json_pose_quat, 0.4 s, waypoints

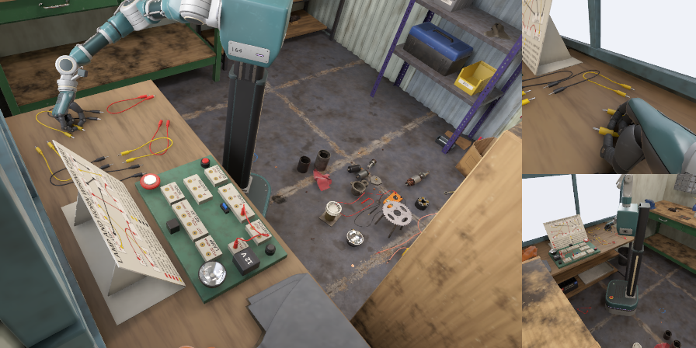R 289 -535 778, 16 51 -85, 95 -31 0, 1, tips 17 35 106, 19 56 108, 7 45 63, -10 42 56, -22 42 51. Base. Camera 1211 182 1791, -67 -3 -74, -19 97 14
{"arm": {"position": [0.289, -0.535, 0.778], "rotation": [0.163, -0.778, -0.565, -0.223], "gripper": 0.001, "thumb": [0.017, 0.035, 0.106], "index": [0.019, 0.056, 0.108], "middle": [0.007, 0.045, 0.063], "ring": [-0.010, 0.042, 0.056], "little": [-0.022, 0.042, 0.051]}, "base": [0.000, 0.000, 0.000]}

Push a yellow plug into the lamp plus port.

{"arm": {"position": [0.289, -0.535, 0.798], "rotation": [0.164, -0.778, -0.564, -0.222], "gripper": 0.000, "thumb": [0.018, 0.038, 0.104], "index": [0.020, 0.052, 0.106], "middle": [0.007, 0.045, 0.064], "ring": [-0.010, 0.043, 0.057], "little": [-0.021, 0.041, 0.051]}}
